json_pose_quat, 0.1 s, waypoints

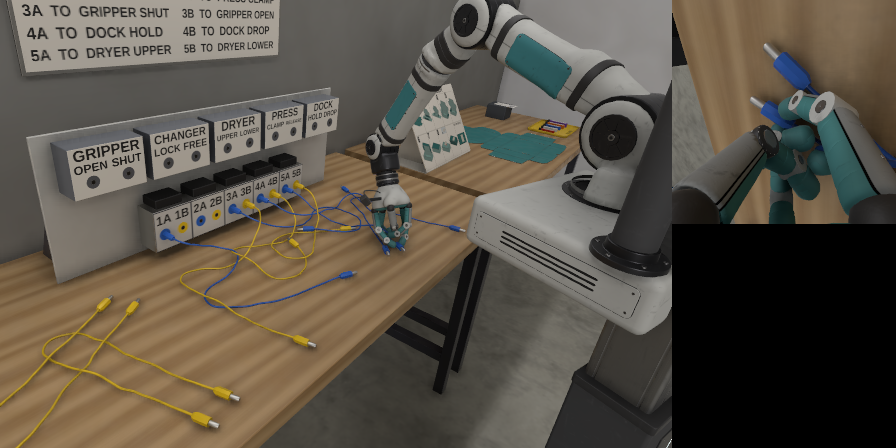R 512 8 15, -50 7 -87, 61 -68 -40, 29, tips 0 29 98, 10 -7 145, 16 22 108, -10 7 145, 14 5 119. Base. Camera -252 791 593, 71 -54 -45, -57 -82 9
{"arm": {"position": [0.512, 0.008, 0.015], "rotation": [0.132, -0.888, -0.379, 0.223], "gripper": 0.029, "thumb": [0.000, 0.029, 0.098], "index": [0.010, -0.007, 0.145], "middle": [0.016, 0.022, 0.108], "ring": [-0.010, 0.007, 0.145], "little": [0.014, 0.005, 0.119]}, "base": [0.000, 0.000, 0.000]}

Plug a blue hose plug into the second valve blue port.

{"arm": {"position": [0.512, 0.009, 0.016], "gripper": 0.026, "thumb": [0.000, 0.028, 0.100], "index": [-0.007, 0.003, 0.133], "ring": [0.005, -0.005, 0.133], "little": [0.015, 0.005, 0.117]}}
